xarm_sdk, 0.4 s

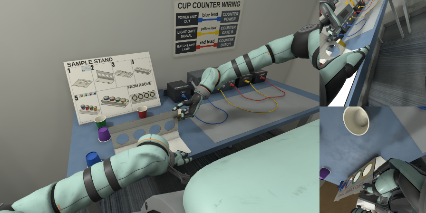R 503 -52 110, 0 100 -5, -29 -5 -96, 6, tips 16 26 104, 13 53 106, 6 37 57. L 331 30 -4, -11 -5 -99, -69 72 4, 24, tips 46 -87 62, 22 -120 81, 4 -129 86. Base. Camera 53 185 444, 80 -31 -51, -38 -93 -4
right.set_servo_cartesian([503.4, -51.5, 109.7, -93.2, 16.6, -0.8])
right.set_gripper_position(64)
right.move_thumb(15.9, 26.3, 104.1)
right.move_index(12.6, 53.2, 105.6)
right.move_middle(5.7, 36.7, 57.0)
left.set_servo_cartesian([331.3, 30.4, -3.5, 177.9, -6.7, -135.8])
left.set_gripper_position(258)
left.move_thumb(46.5, -87.4, 62.5)
left.move_index(22.2, -120.3, 81.2)
left.move_middle(3.6, -128.6, 85.7)
base.move(0.0, 0.0, 0.0)

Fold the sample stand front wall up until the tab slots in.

right.set_servo_cartesian([502.5, -51.6, 108.3, -93.2, 5.8, -0.3])
right.set_gripper_position(37)
right.move_thumb(11.9, 28.3, 103.1)
right.move_index(12.7, 50.9, 104.5)
right.move_middle(5.6, 36.7, 56.9)
left.set_servo_cartesian([329.8, 32.3, -9.5, 175.6, -7.0, -135.4])
left.set_gripper_position(104)
left.move_thumb(46.7, -87.8, 62.7)
left.move_index(22.1, -120.3, 81.2)
left.move_middle(2.0, -110.8, 100.6)
